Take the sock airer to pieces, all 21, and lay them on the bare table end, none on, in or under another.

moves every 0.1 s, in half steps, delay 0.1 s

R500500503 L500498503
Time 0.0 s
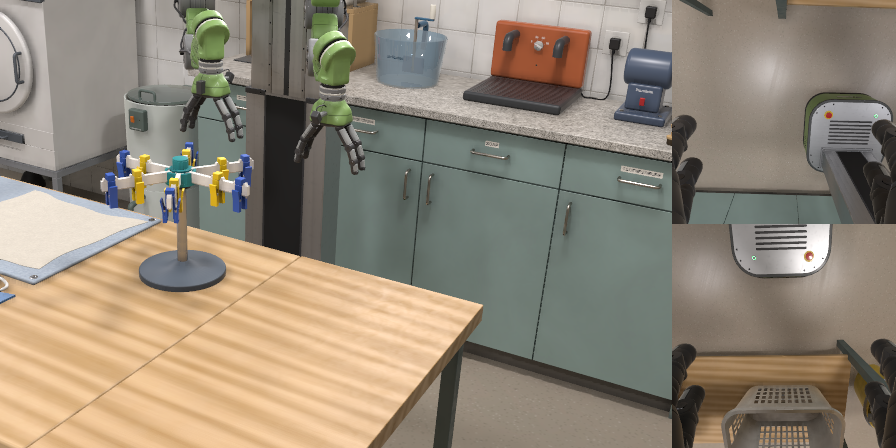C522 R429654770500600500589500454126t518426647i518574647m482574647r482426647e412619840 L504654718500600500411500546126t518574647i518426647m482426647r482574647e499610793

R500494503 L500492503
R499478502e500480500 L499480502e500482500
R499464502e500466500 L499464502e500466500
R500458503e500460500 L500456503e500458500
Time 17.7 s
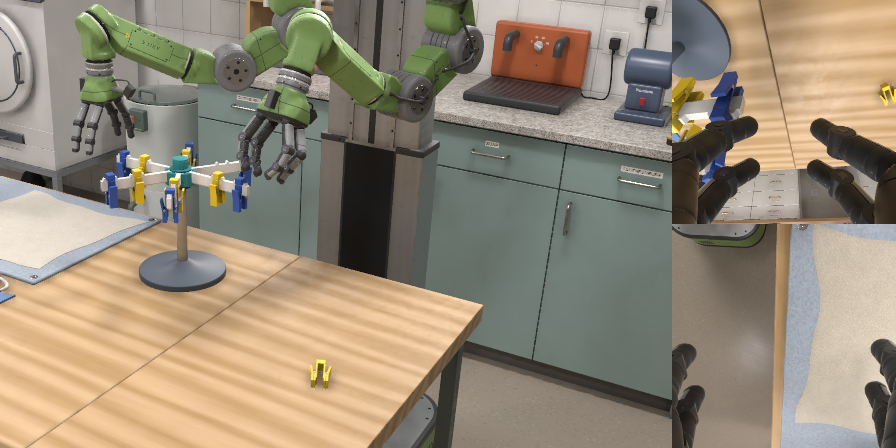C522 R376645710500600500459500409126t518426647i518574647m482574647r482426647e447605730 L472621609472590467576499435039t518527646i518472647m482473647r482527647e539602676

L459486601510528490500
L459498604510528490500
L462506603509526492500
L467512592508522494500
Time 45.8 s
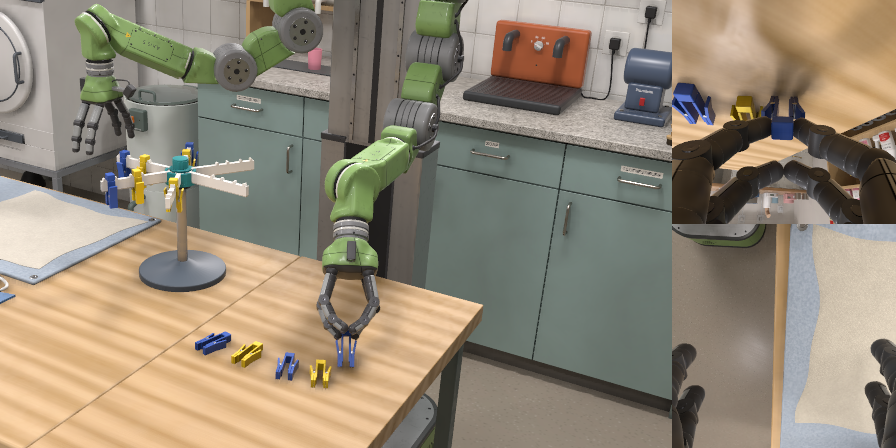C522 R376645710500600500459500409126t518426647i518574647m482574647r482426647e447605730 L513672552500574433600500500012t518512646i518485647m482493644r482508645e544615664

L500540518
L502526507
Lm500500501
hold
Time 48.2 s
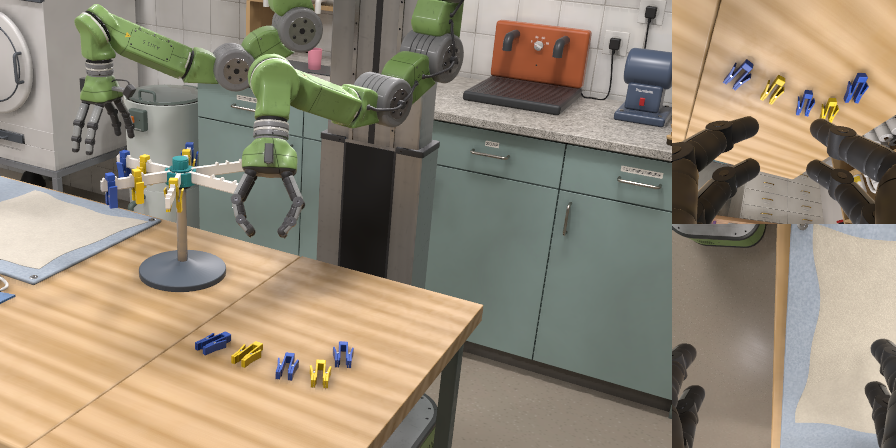C522 R376645710500600500459500409126t518426647i518574647m482574647r482426647e447604730 L474634576500589455600500502038t518527646i518473646m482473646r482526646e524598657

L422440542517498501500
L421444544517500501500
L421456549518500500500
L420466554520500501500
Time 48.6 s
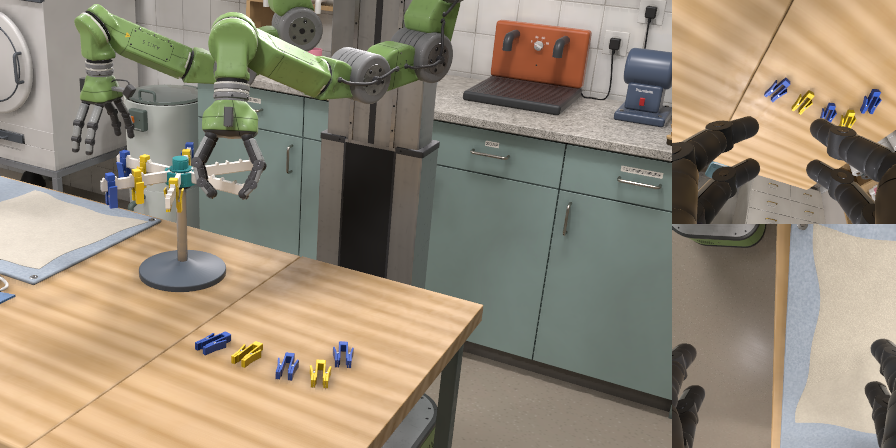C522 R376645710500600500459500409126t518426647i518574647m482574647r482426647e447604730 L459624584501593464600500502038t518527646i518473646m482473646r482526646e514588654

L420480556519500502500
L424492559517498501500
L436506553514500501500
L452514543512500502500
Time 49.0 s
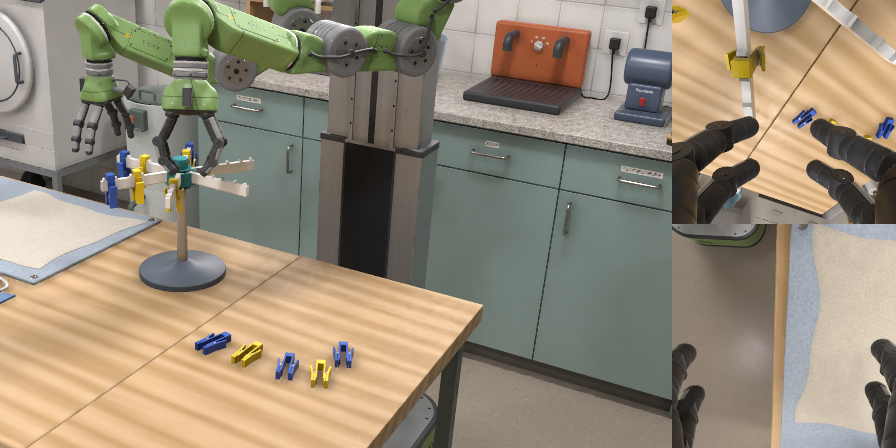C522 R376645710500600500459500409126t518426647i518574647m482574647r482426647e447604730 L439620598502598479600499503038t518527646i518473646m482473646r482526646e500574653

L476512527507500504500
L495502509503500503500
hold
hold
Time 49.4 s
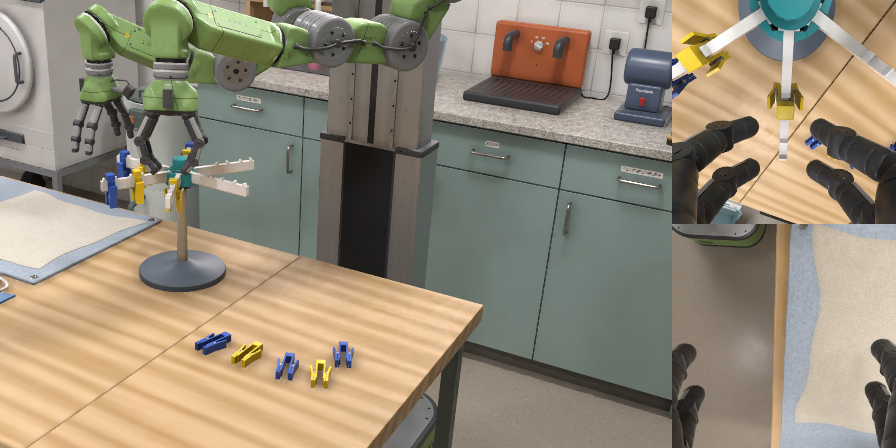C522 R376645710500600500459500409126t518426647i518574647m482574647r482426647e447604730 L434622602501599483600500503038t518527646i518473646m482473646r482526646e498572654

hold
hold
L502520501500502500500t500496500i500504500m500504500r500495500
L502540501
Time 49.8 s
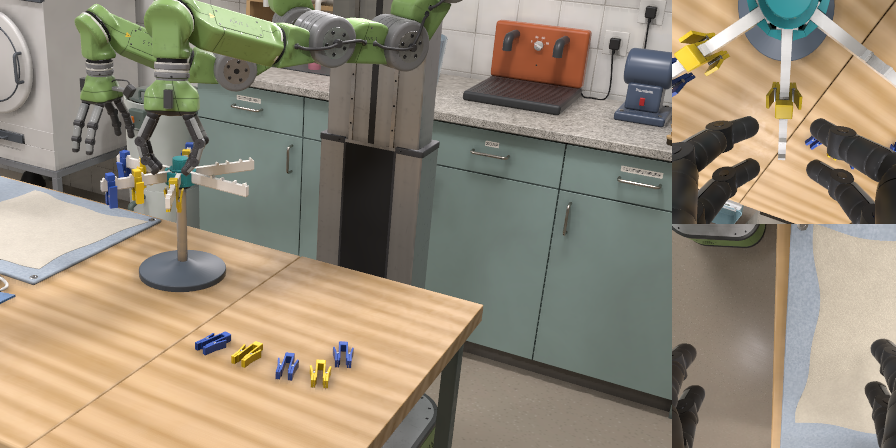C522 R376645710500600500459500409126t518426647i518574647m482574647r482426647e447604730 L434622602501599483600500503038t518527646i518473646m482473646r482526646e498572654

L503540503500502500500t500496500i500504500m500504500r500495500
L504522501t500496500i500504500m500504500r500495500
L504508501i500504500m500504500r500495500
Lt500496500i500504500m500504500r500495500
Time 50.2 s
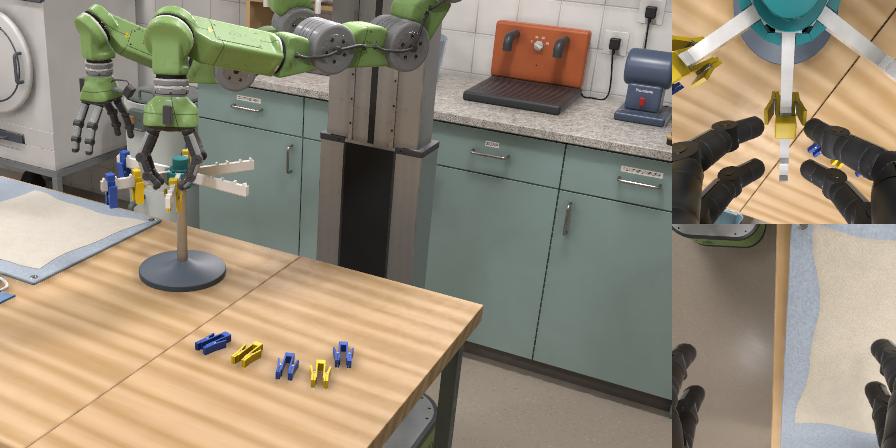C522 R376645710500600500459500409126t518426647i518574647m482574647r482426647e447604730 L434629602501599483600500502028t518522646i518478646m482478646r482521647e499576654

Lt500496500i500504500m500504500r500495500
Li500504500m500504500r500495500
Lt500496500i500504500m500504500r500495500
Li500504500m500504500r500495500
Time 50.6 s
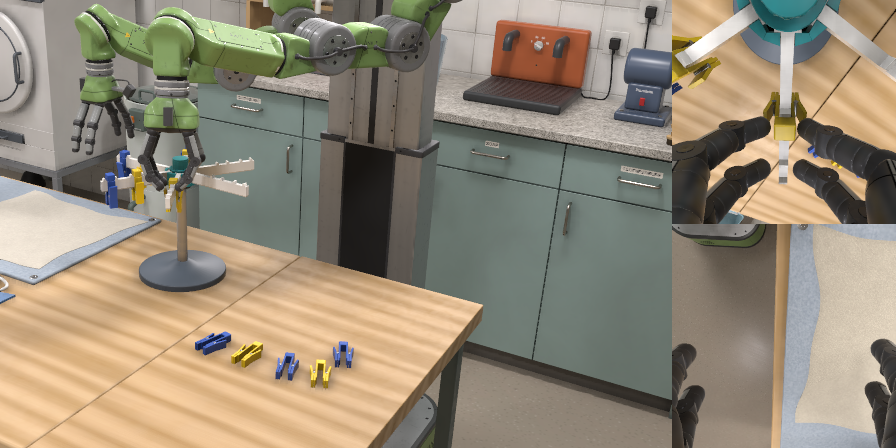C522 R376645710500600500459500409126t518426647i518574647m482574647r482426647e447604730 L434629602500599483600500502017t518516646i518483646m482483646r482514647e499576654

L504486501t500496500i500504500m500504500
L504470501t500501500i500499500m500504500
L503452503t500499500i500503499m500502500r500498499e496482499
L503438503t500495498i500509496m500507497r500492496e493476496
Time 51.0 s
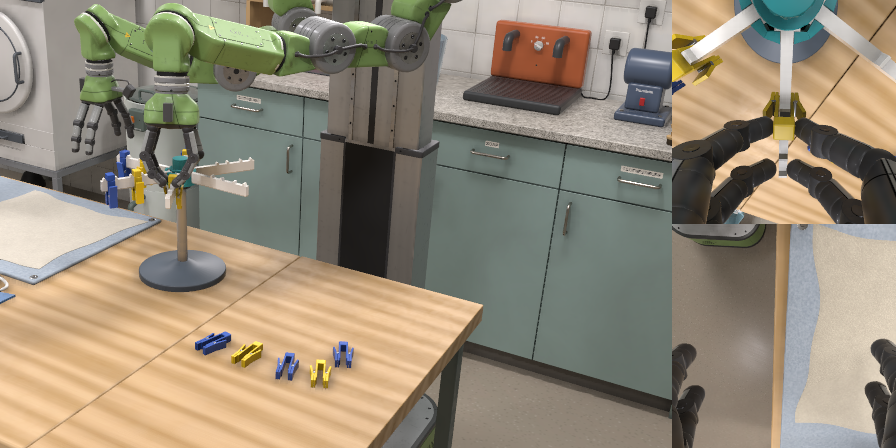C522 R376645710500600500459500409126t518426647i518574647m482574647r482426647e447604730 L434625602500599483600500502015t518515646i518484647m482488646r482510647e499574654

L503432500t500490496i500515494m500512494r500486494
L503438500500500500500t500489496i500516494m500513494r500486494
L504462501
L503486503
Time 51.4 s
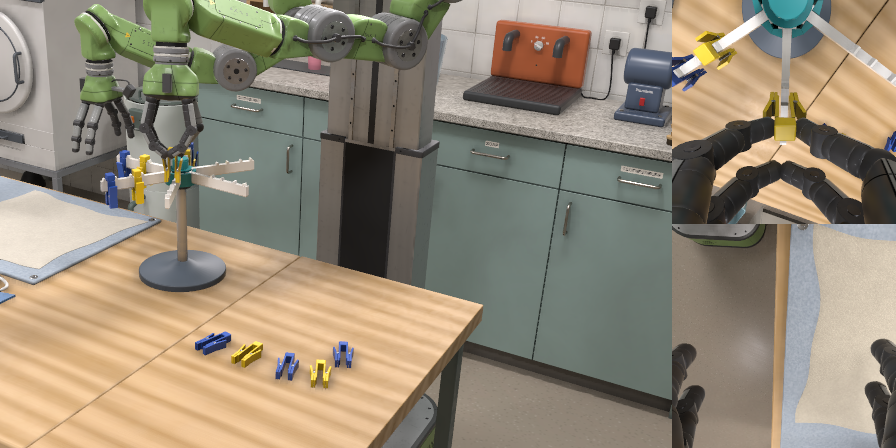C522 R376645710501600500459500409126t518426647i518574647m482574647r482426647e447604730 L434613602500598483600500502011t518514646i518487646m482492644r482504644e498569653

Lt500489495
hold
L507498498t500490496i500514494m500509496r500492496
L525496479494502501500t500492497i500512495m500507497r500494497
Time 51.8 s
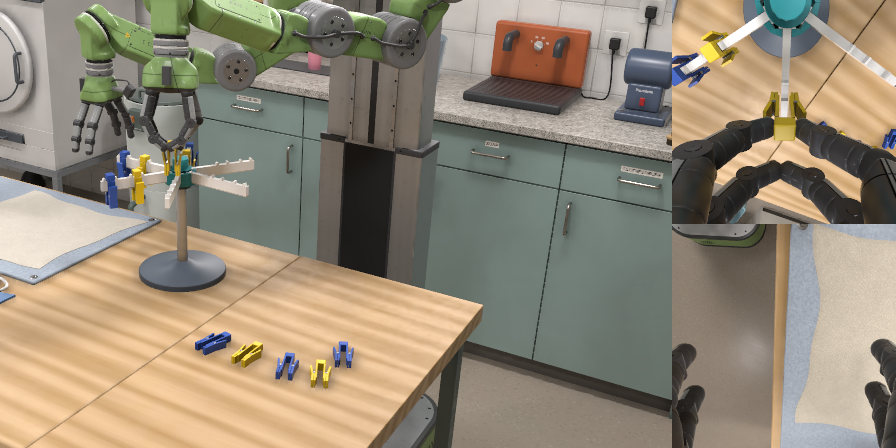C522 R376645710500600500459500409126t518426647i518574647m482574647r482426647e447604730 L434612602500599483600500502010t518513646i518487646m482492644r482503644e497568653

L544496456490502500500t500493497i500510496m500505498r500495498
L564508441484502500500t500494498i500509497m500504499r500497499
L573520433482504500500t500495498i500508497m500503499
L579536435482504500500i500507497r500498499
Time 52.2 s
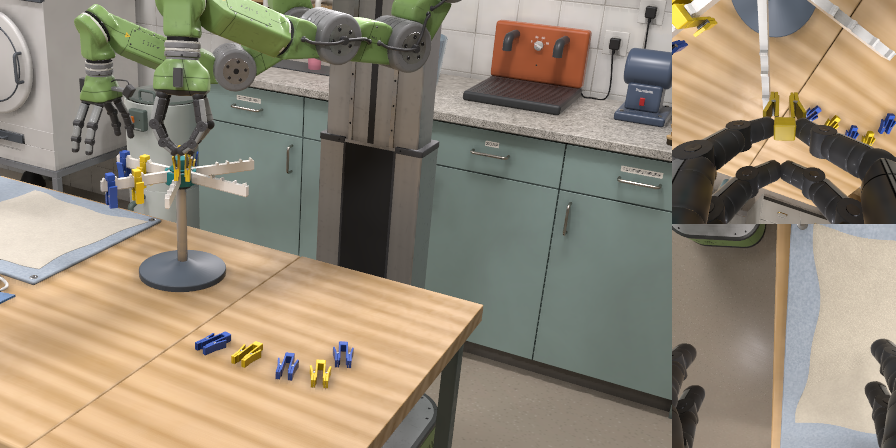C522 R376645710501600500459500409126t518426647i518574647m482574647r482426647e447604730 L441612594500597476600500500011t518514646i518487646m482492645r482504644e502572652

L575546440480504499500i500507498m500503499
L573556446480504499500t500495498m500502499
L572562450482504500500i500506498r500498499
L570566452482504500500
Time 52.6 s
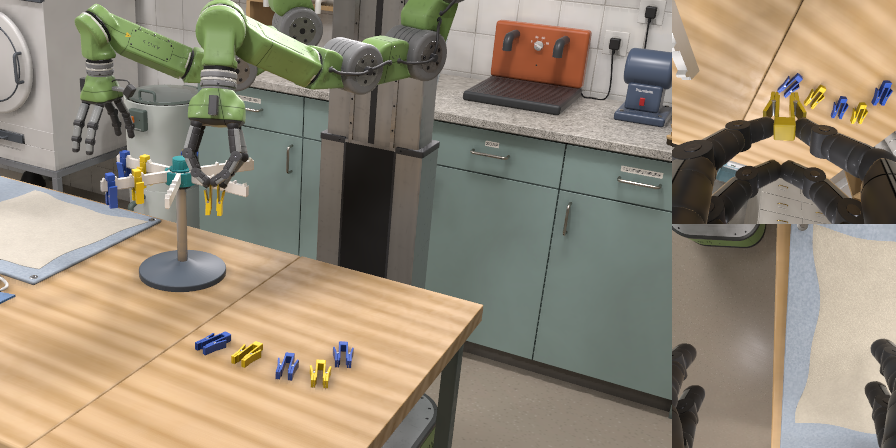C522 R376645710501600500459500409126t518426647i518574647m482574647r482426647e447604730 L458623578498592462600500497012t518514646i518486647m482491645r482504644e516589653

L569568453482504500500t500496498
L569570456482504500500
L571570454482504500500
L569572456483504502500
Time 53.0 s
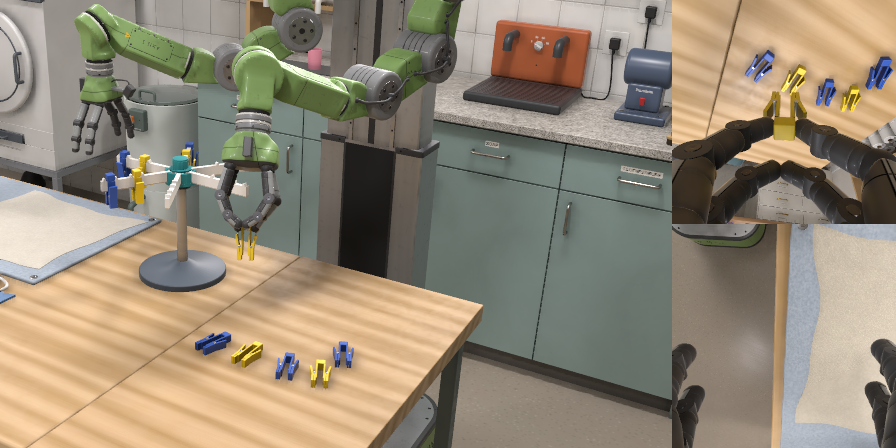C522 R376645710501600500459500409126t518426647i518574647m482574647r482426647e447604730 L473638568497587451600500494012t518514646i518486647m482491645r482505644e526601656

L569572456483504502500
L568572455480502502500
L567570456480502502500
L568572457483504502500
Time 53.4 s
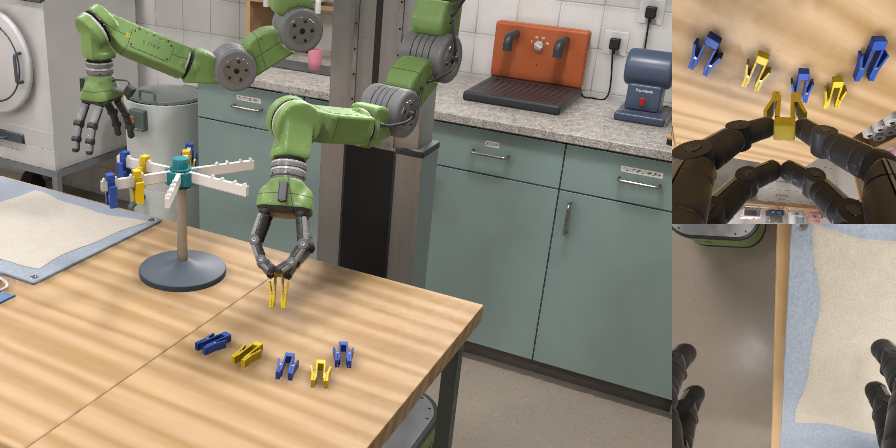C522 R376645710500600500459500409126t518426647i518574647m482574647r482426647e447604730 L487653557495580440600500491012t518514646i518486646m482491645r482505644e535610659

L563570464485504503500
L543564504489502501500
L520556545
L509554562
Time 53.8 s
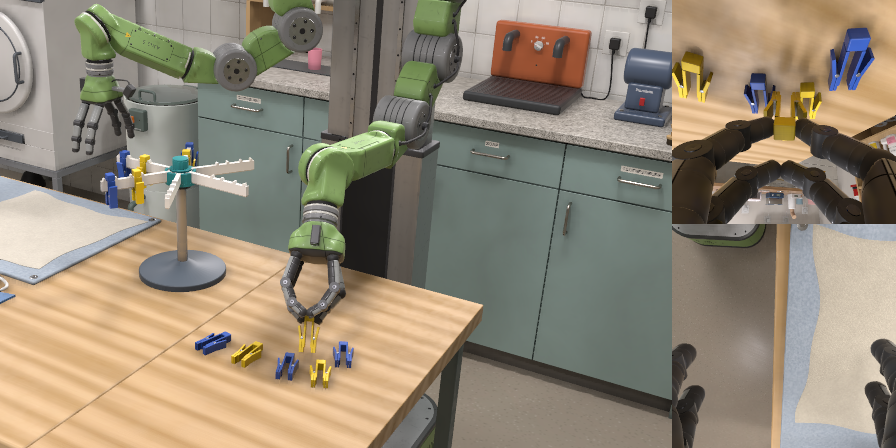C522 R376645710500600500459500409126t518426647i518574647m482574647r482426647e447604730 L498666553493575434599500489012t518514646i518486646m482491645r482505644e540614661

L506554556499500502500
L504550537
L500538518
L502524507
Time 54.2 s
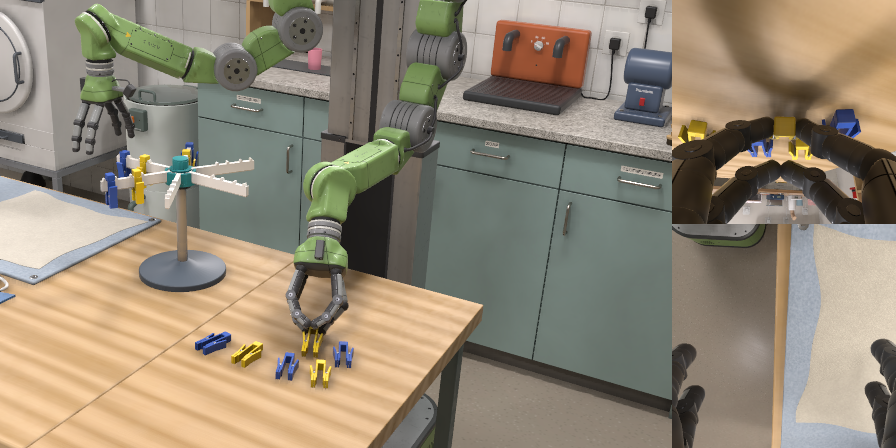C522 R376645710500600500459500409126t518426647i518574647m482574647r482426647e447604730 L499678564493574433599500489011t518514646i518486646m482491645r482505644e543618670

hold
L503502503t500496499
hold
Lt500497499i500504499m500501500r500499500
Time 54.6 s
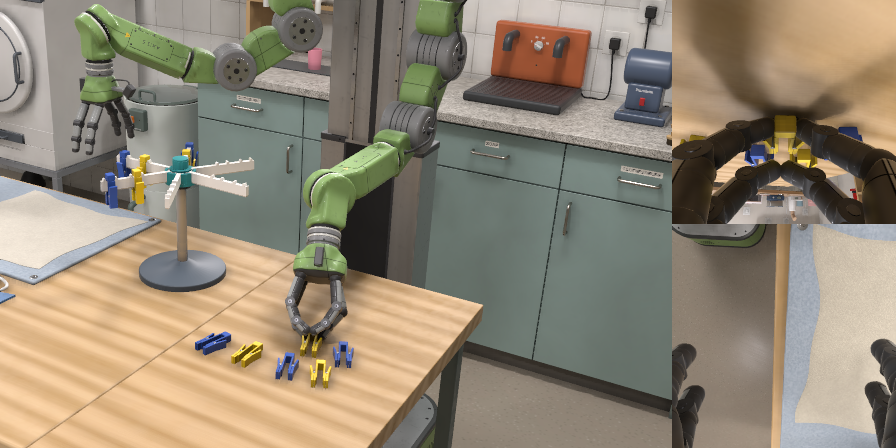C522 R376645710500600500459500409126t518426647i518574647m482574647r482426647e447604730 L499680564492574433599500489012t518514646i518487646m482491645r482505644e543618671

L503500503t500499500i500501500
L503496503t500501500i500499500m500499500r500501500
L502492501i500499500m500499500r500501500
L502482501t500502500i500498500m500498500r500502500
L499458502t500502500i500498500m500497500r500503500
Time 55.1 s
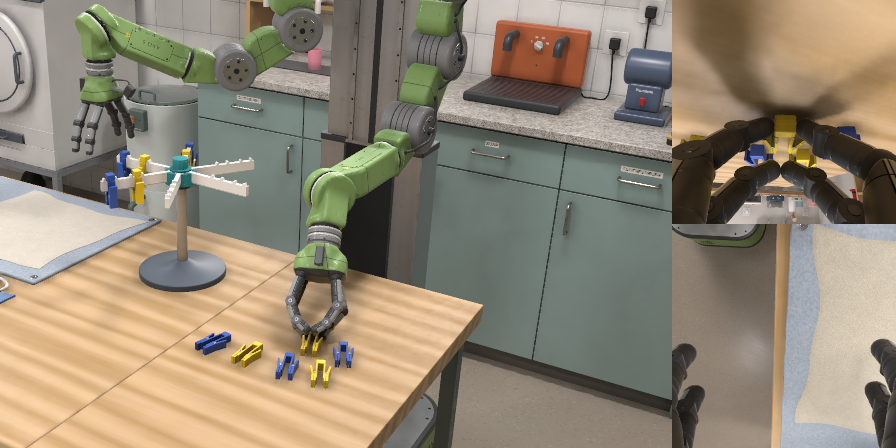C522 R376645710500600500459500409126t518426647i518574647m482574647r482426647e447604730 L499679565493574434599500489014t518516646i518485646m482490645r482506645e544618671

L493436505502504501500t500506499i500494499m500493500r500508500
L474422513506510499500t500511500i500489500m500486501r500518501
L455418520507514498500t500509500m500487501r500517501
L439418528510518498500m500491501r500512501
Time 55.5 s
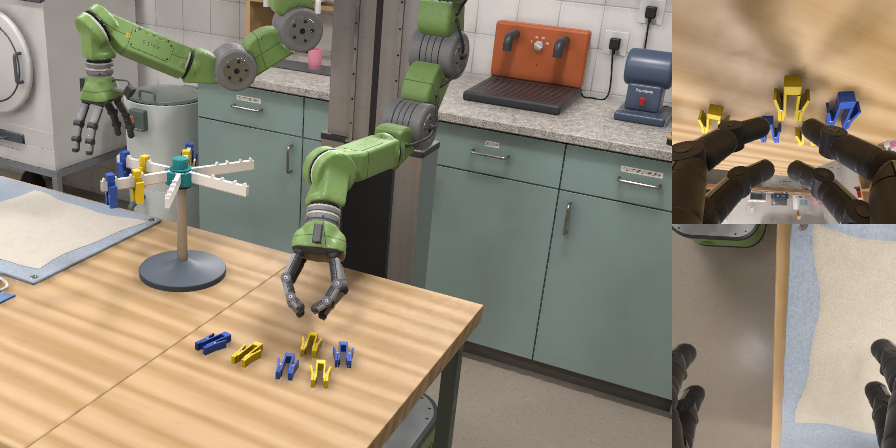C522 R376645710500600500459500409126t518426647i518574647m482574647r482426647e447604730 L495665566490576436599500484031t518525646i518477646m482480646r482518645e543616671

L431422531511522499500t500501500r500506501e475482483
L428422532511522499500m500498500e471480479
L429422533511522496500e466476475
L428422534511524496500m500499500
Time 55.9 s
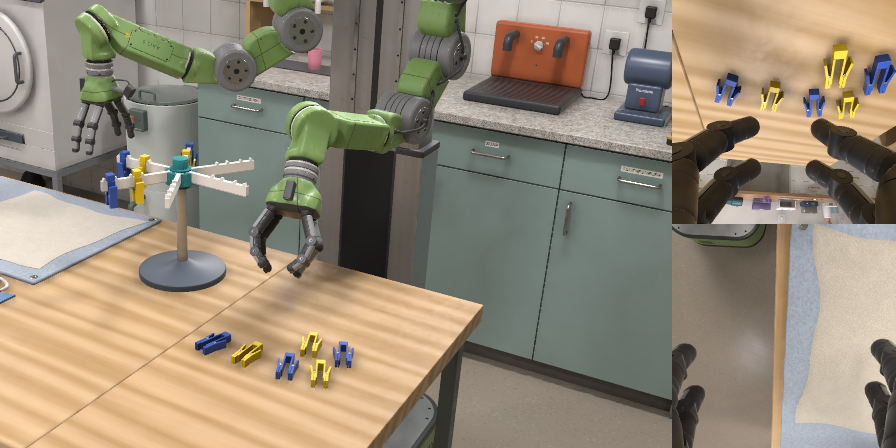C522 R376645710500600500459500409126t518426647i518574647m482574647r482426647e447604730 L482651572482580442596500471038t518527646i518474646m482474646r482526646e539613669

L427424533511524496500r500501500
L425426535512524494500
L423430535512524494500
L418436537512524494500
